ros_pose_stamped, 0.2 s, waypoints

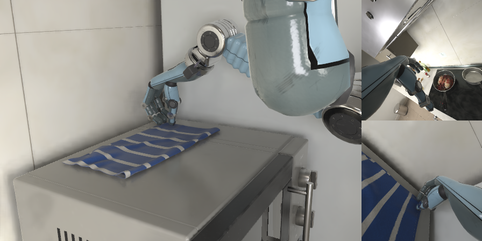R 338 -790 1293, -14 -6 -99, 65 -76 -4, 14, tips 16 74 126, 25 104 127, 7 104 127, -11 106 122, -28 108 106. L 514 -19 1519, 0 0 -100, -100 0 0, 108, tips 16 -23 126, 25 -155 127, 7 -155 127, -11 -156 122, -28 -156 103. Camera 485 45 1523, -21 -94 -27, -98 22 -2
right_pose: {position: {x: 0.3382, y: -0.7899, z: 1.2930}, orientation: {x: 0.936, y: 0.344, z: -0.074, w: 0.005}}
right_gripper: {position: 0.0138}
right_thumb: {thumb_x: 0.0159, thumb_y: 0.0736, thumb_z: 0.1263}
right_index: {index_x: 0.0248, index_y: 0.1039, index_z: 0.1270}
right_middle: {middle_x: 0.0066, middle_y: 0.1040, middle_z: 0.1271}
right_ring: {ring_x: -0.0109, ring_y: 0.1055, ring_z: 0.1224}
right_little: {little_x: -0.0276, little_y: 0.1080, little_z: 0.1063}
left_pose: {position: {x: 0.5145, y: -0.0190, z: 1.5192}, orientation: {x: 0.708, y: -0.707, z: 0.000, w: 0.001}}
left_gripper: {position: 0.1080}
left_thumb: {thumb_x: 0.0161, thumb_y: -0.0229, thumb_z: 0.1264}
left_index: {index_x: 0.0249, index_y: -0.1552, index_z: 0.1273}
left_middle: {middle_x: 0.0065, middle_y: -0.1551, middle_z: 0.1273}
left_ring: {ring_x: -0.0114, ring_y: -0.1558, ring_z: 0.1225}
left_little: {little_x: -0.0280, little_y: -0.1557, little_z: 0.1031}

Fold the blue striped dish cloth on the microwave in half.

right_pose: {position: {x: 0.3330, y: -0.7879, z: 1.2924}, orientation: {x: 0.936, y: 0.344, z: -0.074, w: 0.004}}
right_gripper: {position: 0.0140}
right_thumb: {thumb_x: 0.0158, thumb_y: 0.0730, thumb_z: 0.1263}
right_index: {index_x: 0.0248, index_y: 0.1035, index_z: 0.1268}
right_middle: {middle_x: 0.0067, middle_y: 0.1039, middle_z: 0.1272}
right_ring: {ring_x: -0.0109, ring_y: 0.1054, ring_z: 0.1223}
right_little: {little_x: -0.0275, little_y: 0.1078, little_z: 0.1063}
left_pose: {position: {x: 0.5144, y: -0.0191, z: 1.5193}, orientation: {x: 0.708, y: -0.707, z: 0.000, w: 0.001}}
